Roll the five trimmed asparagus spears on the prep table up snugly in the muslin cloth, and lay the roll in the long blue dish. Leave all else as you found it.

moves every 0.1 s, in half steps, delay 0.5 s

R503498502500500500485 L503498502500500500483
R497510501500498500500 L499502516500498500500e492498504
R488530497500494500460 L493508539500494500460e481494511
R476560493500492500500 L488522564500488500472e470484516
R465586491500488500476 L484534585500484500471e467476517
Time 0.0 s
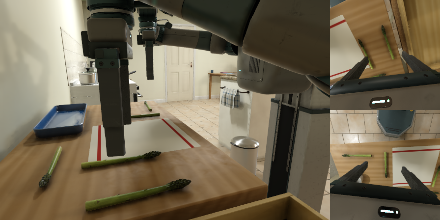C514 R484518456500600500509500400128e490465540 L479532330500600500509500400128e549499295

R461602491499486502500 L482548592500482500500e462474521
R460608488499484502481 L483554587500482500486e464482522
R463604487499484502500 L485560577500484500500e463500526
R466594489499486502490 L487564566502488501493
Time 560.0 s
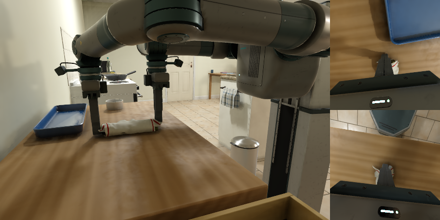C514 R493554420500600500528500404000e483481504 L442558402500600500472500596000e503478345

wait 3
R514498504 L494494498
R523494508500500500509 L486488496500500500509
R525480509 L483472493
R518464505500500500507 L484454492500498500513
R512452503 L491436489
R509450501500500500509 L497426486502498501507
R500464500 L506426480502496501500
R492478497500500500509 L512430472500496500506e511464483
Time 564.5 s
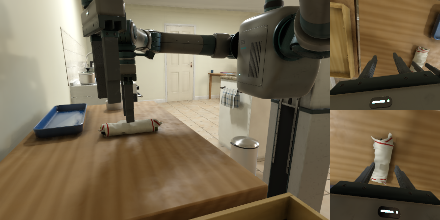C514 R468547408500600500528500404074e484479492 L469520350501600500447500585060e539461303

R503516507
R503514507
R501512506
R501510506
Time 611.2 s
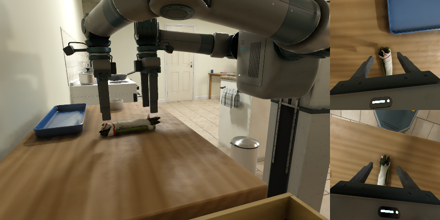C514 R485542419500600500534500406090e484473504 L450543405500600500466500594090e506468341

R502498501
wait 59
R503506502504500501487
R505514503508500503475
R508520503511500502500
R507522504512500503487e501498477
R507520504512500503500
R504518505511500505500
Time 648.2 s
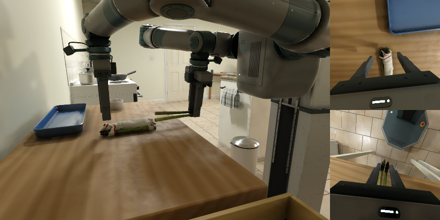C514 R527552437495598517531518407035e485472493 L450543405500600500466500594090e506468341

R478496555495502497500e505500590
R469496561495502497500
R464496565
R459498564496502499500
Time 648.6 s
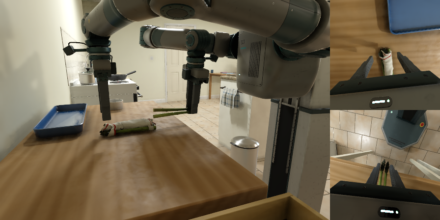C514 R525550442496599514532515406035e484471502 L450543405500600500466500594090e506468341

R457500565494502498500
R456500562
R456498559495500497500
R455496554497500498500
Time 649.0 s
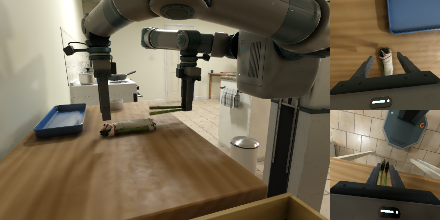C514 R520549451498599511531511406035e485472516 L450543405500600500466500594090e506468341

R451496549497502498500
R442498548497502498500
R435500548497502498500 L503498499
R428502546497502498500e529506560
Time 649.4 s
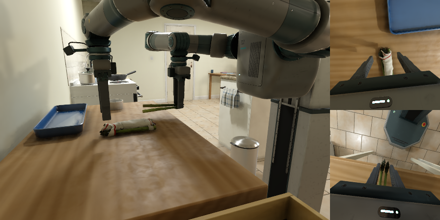C514 R513550461500600508531508405035e488473534 L450543405500600500466500594090e506468341

R427504540497502498500
R429504534497502498500
R432504529497500498500
R438504524497500498500
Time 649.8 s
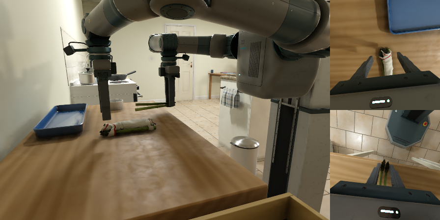C514 R504549470502600506530505405035e493475548 L450543405500600500466500594090e506468341

R446506519497502498500
R455506511
R463508504
R468508501
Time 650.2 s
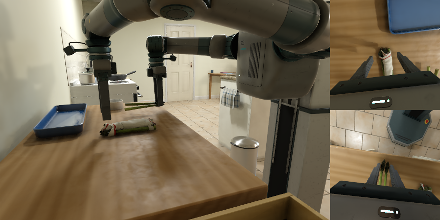C514 R491550476504600504529502404035e497476557 L450543405500600500466500594090e506468341

R471508500
R472510498
R474512499
R479512498
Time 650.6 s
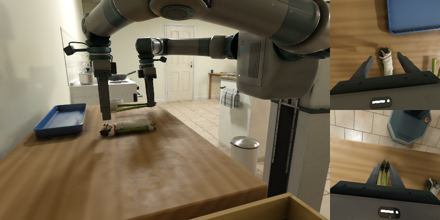C514 R482552479506600502528500404035e499479560 L450543405500600500466500594090e506468341

R483510496
R491506496
R497502498499500502497
hold
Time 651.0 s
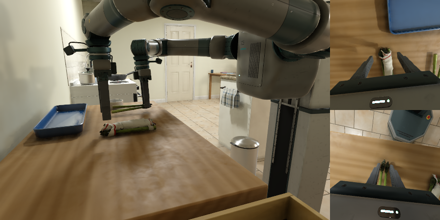C514 R476553479506600502528500404035e498480559 L450543405500600500466500594090e506468341

hold
hold
hold
hold
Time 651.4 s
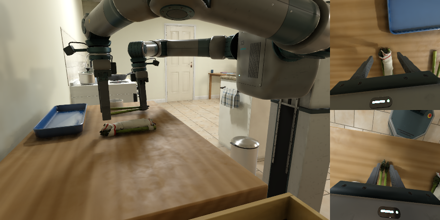C514 R474555479506600502528500404035e497481558 L450543405500600500466500594090e506468341

hold
hold
R501498498
hold
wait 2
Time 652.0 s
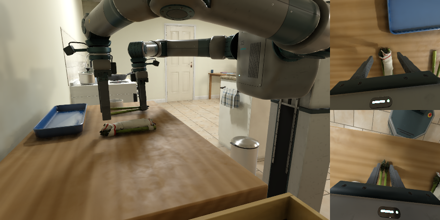C514 R473555479506600501528500404034e497481558 L450543405500600500466500594090e506468341

hold
hold
hold
hold
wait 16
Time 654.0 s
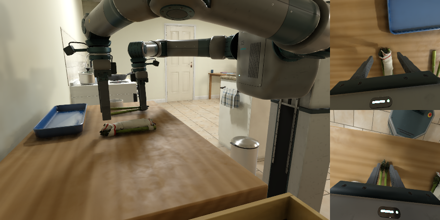C514 R473555479506600501528500404034e497481558 L450543405500600500466500594090e506468341

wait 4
R501500498
R501504498
R501506498
R503508499
R503508499
R503508499
hold
hold
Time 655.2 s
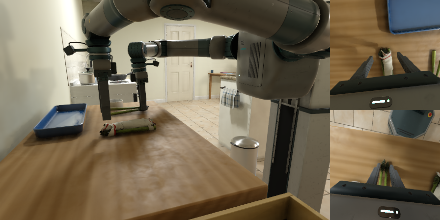C514 R473556479506600501528500404034e497482558 L450543405500600500466500594090e506468341

R502506501
hold
hold
hold
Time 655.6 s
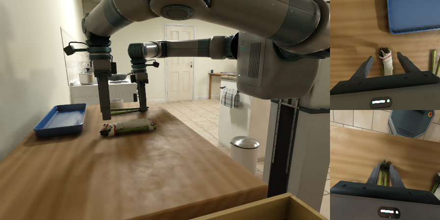C514 R473557478505600501528499404035e497482558 L450543405500600500466500594090e506468341

hold
hold
hold
R503500499502500501507
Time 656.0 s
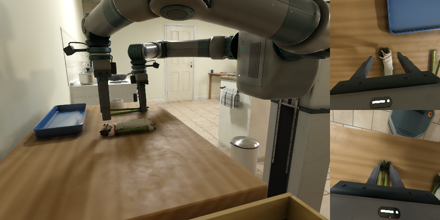C514 R473558478506600501528499404034e497483558 L450543405500600500466500594090e506469341

Re496496492
hold
hold
R503498499
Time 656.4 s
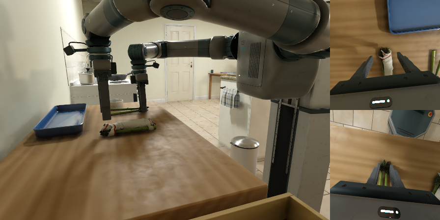C514 R473558478505600501528499404034e497483558 L450543405500600500466500594090e506468341

hold
R500496500500500500505
R500490500
R501478498
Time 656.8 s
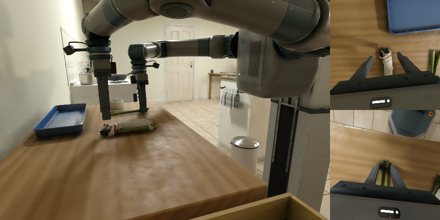C514 R473558478505600502528500404041e497482557 L450543405500600500466500594090e506468341

R503470499
R503466499
R502466501
R500464500
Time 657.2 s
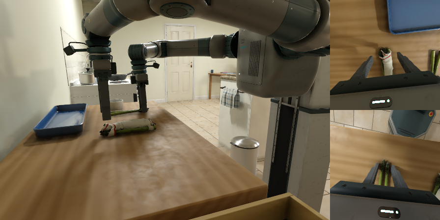C514 R473558478505600502528500404046e497482557 L450543405500600500466500594090e506468341

R501470498
hold
R503492499
hold
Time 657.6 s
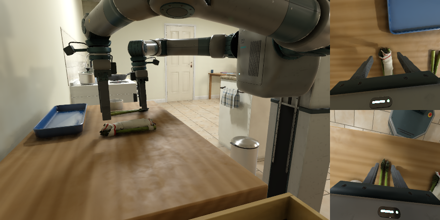C514 R473553478505600502528500404046e497480558 L450543405500600500466500594090e506468341

hold
L526498512500504500490
L550498526500510500480
L566498534500514500500
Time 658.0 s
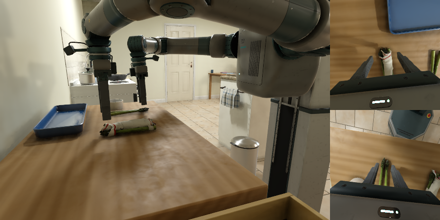C514 R473549478505600502528500404046e497478558 L450543405500600500466500594090e506468341

L569496534500516500490
L567496533500518500500e501490503
L565496532500518500490e501490503
L564496531501516498500
L565498529501516498495
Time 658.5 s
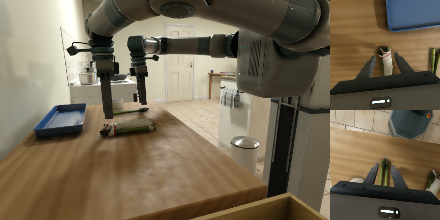C514 R473549479505600502528500404046e497478558 L453543407500600500468500595070e506468340

L565498529501516498500
L565500529500516500494
L565506529500516500500
L564510526500516500495
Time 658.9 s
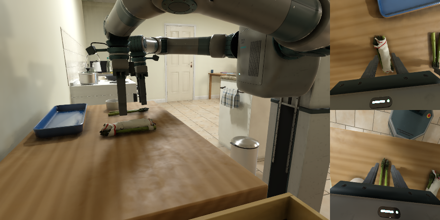C514 R473549479505600502528500404046e497478558 L464543413500600500477500597050e507466340

L559516523501514498500
L553518521501514498495e494508508
L547520519499514497500e492506516
L539520517498514499500
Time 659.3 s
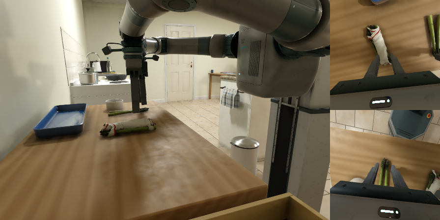C514 R473549479505600502528500404046e497478558 L474543418500600500486500599039e507465340

L531520516500510500500
L524522511
L517524507
L513524502500500500503
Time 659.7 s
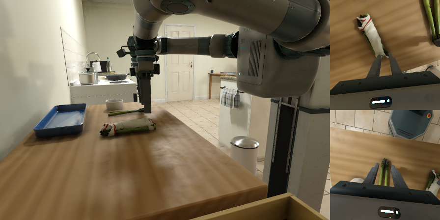C514 R473549479505600502528500404046e497478558 L484545422500600500495500600030e506466341

L509518501
L507510500500500500496
L504502501
hold
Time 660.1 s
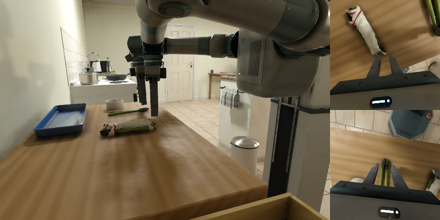C514 R473549479505600502528500404046e497478558 L490549425500600500502500600030e505467343

hold
hold
hold
hold
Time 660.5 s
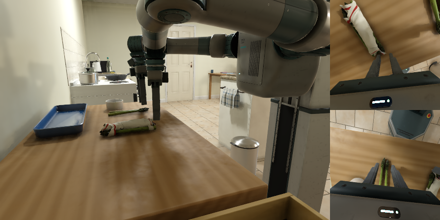C514 R473549479505600502528500404046e497478558 L491553426500600500502500600028e505470344

L501498498
L501498496
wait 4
L503504499
L503510499
L503516499
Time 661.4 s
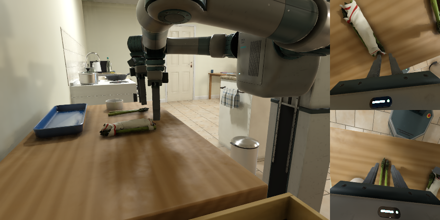C514 R473549479505600502528500404046e497478558 L491553425500600500502500600028e505470343

L503518499
L503518499
L503516499
L503516499
L503514499
hold
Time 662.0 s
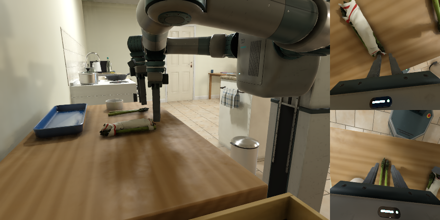C514 R473549479505600502528500404046e497478558 L491554425500600500502500600028e505471343

hold
L501500498
hold
hold
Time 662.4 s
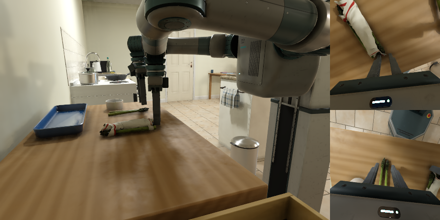C514 R473549479505600502528500404046e497478558 L491557425500600500502500600028e504473343

L502498497500500500492
L503498495500500500485
L504498493
L503498492500500500495
L503498492
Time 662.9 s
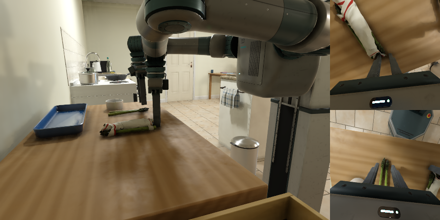C514 R473549479505600502528500404046e497478558 L491559425500600500502500600028e504474343

L502498494500500500495
L502498494
hold
hold
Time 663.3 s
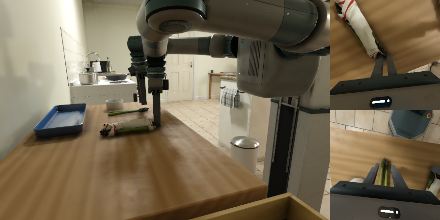C514 R473549479505600502528500404046e497478558 L491559425500600500502500600007e504474343

hold
L503498499
hold
hold
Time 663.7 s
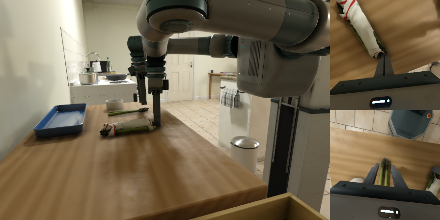C514 R473549479505600502528500404046e497478558 L491559424500600500502500600002e505474342

hold
R508496491500500500504 L501490498
R514496486500500500503 L501484498500498500500
R522494481 L501478498500496500500
R525494481499500502500 L504478498
R525494481 L504478498500496500500
R523494479 L502478497
R522494481499500502504 L501480496500496500500
R522494481499498502504 L501480496
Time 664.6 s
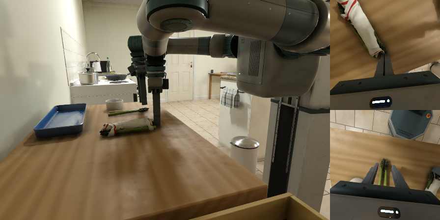C514 R474549478505600502528500404050e497478557 L491558423500600500501500600002e505473342

R522494481 L503482495500496500500
R523496479 L503480495500496500500
R523496479499500502500 L503482495500496500500e504486493
R522494481 L502484494500494500500
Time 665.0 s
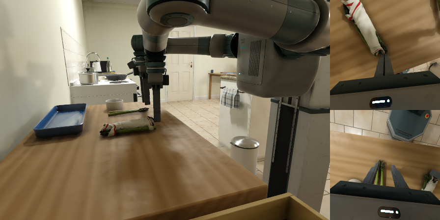C514 R478548475505600501528500404049e496477556 L491554423500600500499500600002e506471341

R522494481501500503505 L500484493500494500500
R524494482501500503504 L498484492500494500500
R523494479 L497484491500494500500
R522494481 L498484489500494500500
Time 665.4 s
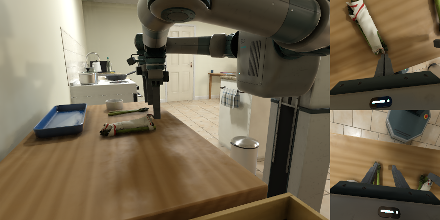C514 R481548471504600501529500404053e495477554 L491551422500600500497500600002e506469340

R522494481 L496484488500494500500
R524494482 L494484487500494500500
R524494482499500502500 L494486487500494500500
R524494482499500502504 L494486487500494500500
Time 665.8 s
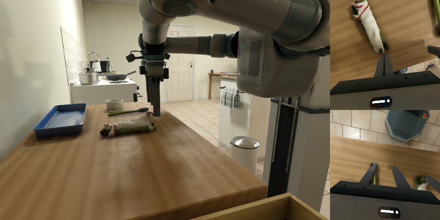C514 R485547468502600501529500404057e494476552 L491549421500600500494500600002e507467339

R522494481 L494486484500494500500
R522494481 L492486483500494500500
R522494481499500502500 L491488482500494500500
R522494481 L491488482499494502500
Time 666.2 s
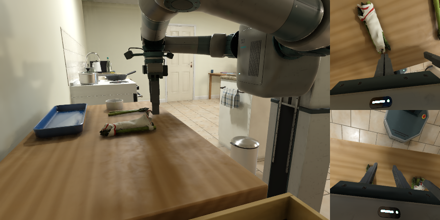C514 R488547465502600501529500404057e493476549 L490546419501600500490500600002e508466338

R516496487 L490488479499494502500
R509498494500500500504 L490486479499494502500
R506498499 L489488476500494500500
R504498501500500500497 L488490475500494500500
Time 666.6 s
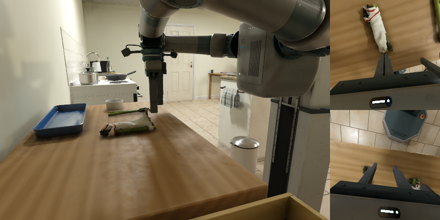C514 R492546462501600500529500404061e492475546 L489544417501600500487500599002e509465335

L488490475500494500500
L487492477500494500500
L492494483
hold
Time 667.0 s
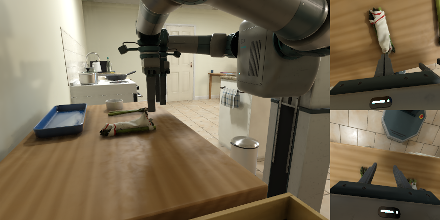C514 R494545460500600500529500404065e491475544 L487542413500600500483500599002e511464333

hold
hold
hold
hold
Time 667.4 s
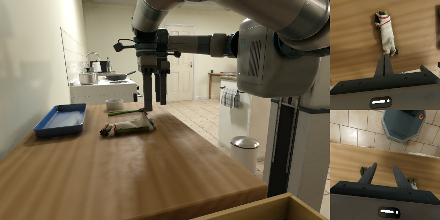C514 R495545460500600500529500404062e491475544 L484541409500600500480500598002e513464330

hold
L502498501
hold
hold
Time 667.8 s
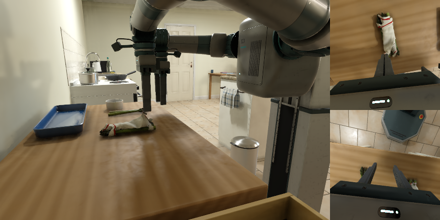C514 R495545460500600500529500404062e491475544 L484541408501600500479500598002e513464329

hold
hold
hold
hold
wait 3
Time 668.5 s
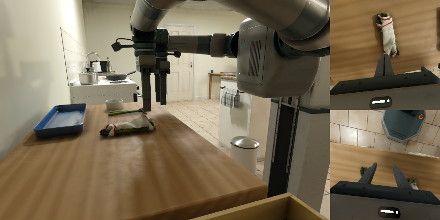C514 R495545460500600500529500404062e491475544 L484541408501600500479500598002e513464329

hold
hold
hold
hold
hold
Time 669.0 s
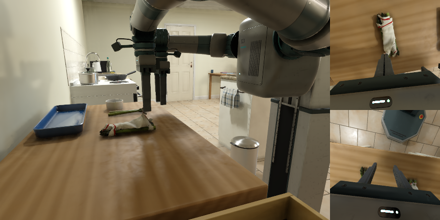C514 R495545460500600500529500404062e491475544 L484541408501600500479500598002e513464329

hold
hold
hold
hold
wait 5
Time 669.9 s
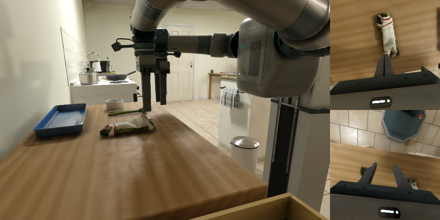C514 R495545460500600500529500404062e491475544 L484541408501600500479500598002e513464329

hold
hold
hold
hold
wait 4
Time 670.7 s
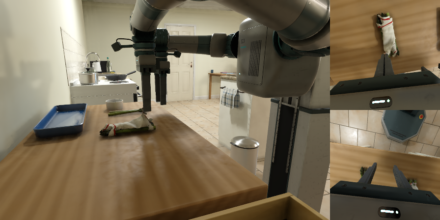C514 R495545460500600500529500404062e491475544 L484541408501600500479500598002e513464329

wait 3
R503500492499500502497 L498500499502498494500
R506500484501498503490e493494481 L495502497503498488500
R507500478499498504496 L493506496505496482500
R507500476499498504500 L492506494506496480500e494514506
R506500473499498504497 L492506494506496480500
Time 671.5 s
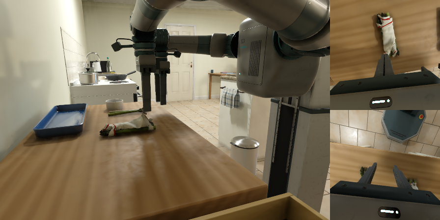C514 R495545460500600500529500404062e491475544 L484541408501600500479500598002e513464329

R506500473498498506493 L492504494506496480500
R507500471 L493506496505496482500
R507500468497498505497 L493506493505496482500
R508502467498496503500 L493504493503496481500
